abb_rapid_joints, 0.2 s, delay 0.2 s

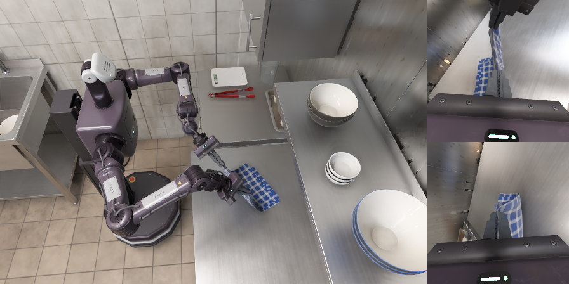R joints 108 74 -95 101 -58 -10 -2, 625 -367 1052, 71 7 -70, -61 -42 -67, 4. L joints 92 8 -84 95 -47 -32 -95, 532 -222 1052, 58 -61 -54, -81 -39 -44, 2. Torso joints 671. Camera 463 -913 2172, 3 59 -81, 100 -8 -2
T_ROB_R: MoveAbsJ [107.9,74.2,-95.4,101.5,-57.7,-9.6,-1.6], vmax, fine, tool0;
T_ROB_R: g_MoveTo 3.9;
T_ROB_L: MoveAbsJ [91.7,7.8,-83.6,95.2,-47.4,-32.4,-94.6], vmax, fine, tool0;
T_ROB_L: g_MoveTo 2.2;
Set_torso [670.8];

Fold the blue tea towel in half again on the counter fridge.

T_ROB_R: MoveAbsJ [103.8,81.6,-97.0,106.6,-56.6,-10.9,-5.7], vmax, fine, tool0;
T_ROB_R: g_MoveTo 6.2;
T_ROB_L: MoveAbsJ [86.5,3.9,-88.9,97.2,-41.2,-39.4,-93.6], vmax, fine, tool0;
T_ROB_L: g_MoveTo 0.0;
